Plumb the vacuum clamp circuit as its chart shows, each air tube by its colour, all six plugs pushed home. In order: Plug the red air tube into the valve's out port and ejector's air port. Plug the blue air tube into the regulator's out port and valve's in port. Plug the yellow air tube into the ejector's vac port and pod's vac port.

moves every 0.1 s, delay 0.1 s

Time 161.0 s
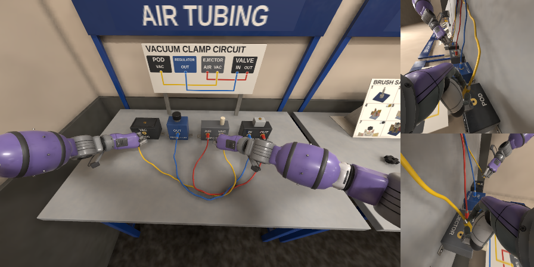C545 R530619357502554584400500503003t518534606i518558608m507545562r490543555e605568269 L430619359502554584400500503003t517466606i518442608m506455562r490457555e389542268 E502545

Rt499506497
hold
hold
hold
hold
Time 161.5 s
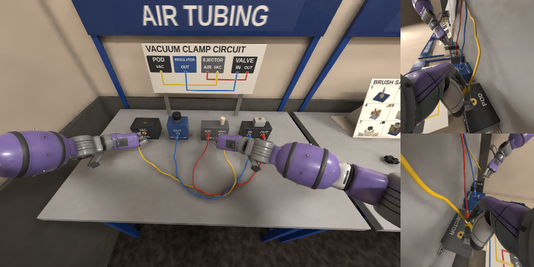C545 R530619357502554584400500503003t517534606i518558608m507545562r490543555e605568269 L430619359502554584400500503003t517466606i518442608m506455562r490457555e389542268 E502545

hold
hold
hold
hold
hold
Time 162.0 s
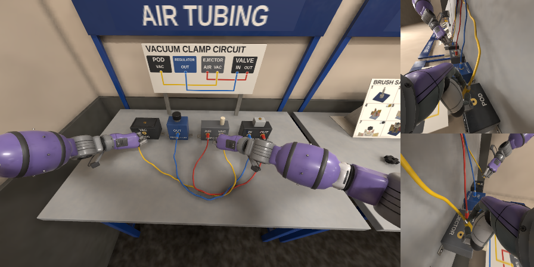C545 R530619357502554584400500503003t517534606i518558608m507545562r490543555e605568269 L430619359502554584400500503003t517466606i518442608m506455562r490457555e389542268 E502545

hold
hold
hold
hold
hold
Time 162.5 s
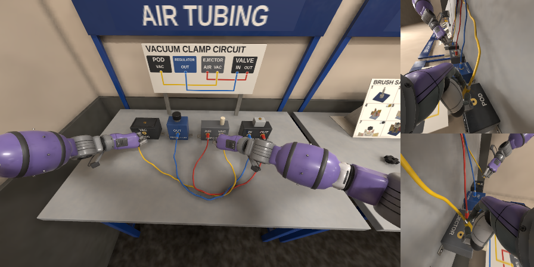C545 R530619357502554584400500503003t517534606i518558608m507545562r490543555e605568269 L430619359502554584400500503003t517466606i518442608m506455562r490457555e389542268 E502545

hold
hold
hold
hold
hold
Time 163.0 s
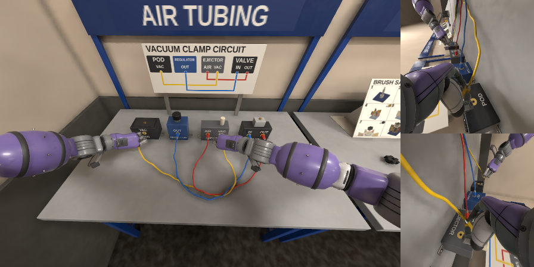C545 R530619357502554584400500503003t517534606i518558608m507545562r490543555e605568269 L430619359502554584400500503003t517466606i518442608m506455562r490457555e389542268 E502545

hold
hold
hold
hold
hold
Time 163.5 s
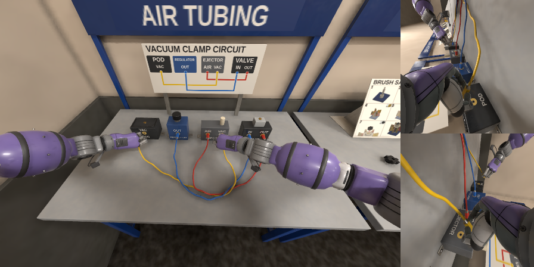C545 R530619357502554584400500503003t517534606i518558608m507545562r490543555e605568269 L430619359502554584400500503003t517466606i518442608m506455562r490457555e389542268 E502545

hold
hold
hold
hold
hold
